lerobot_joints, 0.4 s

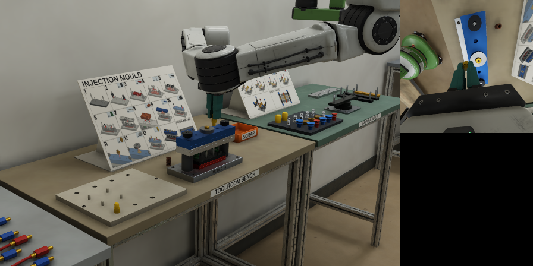R joints -41 76 87 105 -77 -97 45, 751 -95 184, 0 0 -100, 95 -31 0, 11. Torso joints 529. Base. Camera 229 1244 570, 37 -88 -30, -92 -40 2
{"j1.pos": -41.2, "j2.pos": 75.8, "j3.pos": 87.1, "j4.pos": 105.3, "j5.pos": -76.8, "j6.pos": -96.5, "j7.pos": 45.3, "grip.pos": 11, "t1.pos": 528.6, "forward.pos": 0.0, "left.pos": 0.0, "turn_left.pos": 0.0}

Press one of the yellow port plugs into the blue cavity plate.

{"j1.pos": -31.3, "j2.pos": 75.3, "j3.pos": 85.3, "j4.pos": 99.0, "j5.pos": -76.0, "j6.pos": -96.6, "j7.pos": 42.0, "grip.pos": 0, "t1.pos": 528.4, "forward.pos": 0.0, "left.pos": 0.0, "turn_left.pos": 0.0}
